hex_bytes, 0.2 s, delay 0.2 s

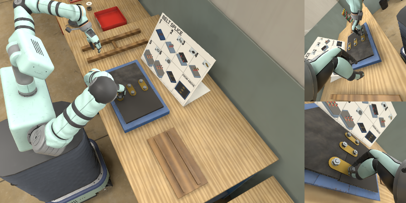R -162 978 682, -1 100 0, 99 1 17, 5, tips 12 27 104, 13 52 106, 5 37 54. L -301 888 926, 0 100 0, -78 1 62, 17, tips 13 -19 104, 13 -61 105, 5 -37 62. Base. Camera 1887, 0 83 55, 100 0 0

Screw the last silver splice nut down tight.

8018007F97F981398FFFF800800800800800800800800800800800800800800800C94800800800800800800800800800800800800
